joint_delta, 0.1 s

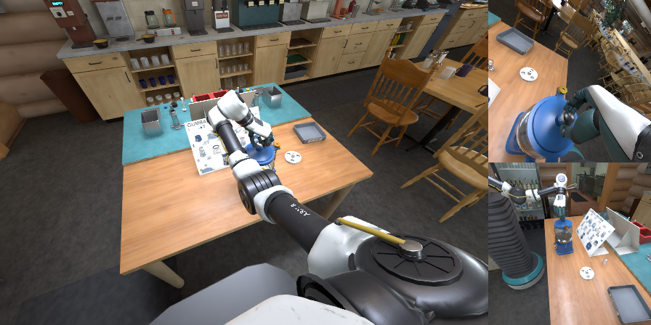R joints 50 0 53 -38 -113 98, 553 -334 320, 0 0 -100, -35 -94 0, 27, tips 15 25 125, 24 68 126, 6 67 126, -10 40 66, -21 39 60. Torso joints 458. Base. Head -25 48. Camera 64 -36 838, 61 -28 -74, -42 -91 0

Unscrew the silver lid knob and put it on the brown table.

R428500637494570300482t501515496i499494498m500494497r500500497l500500498 B500500500 E501500
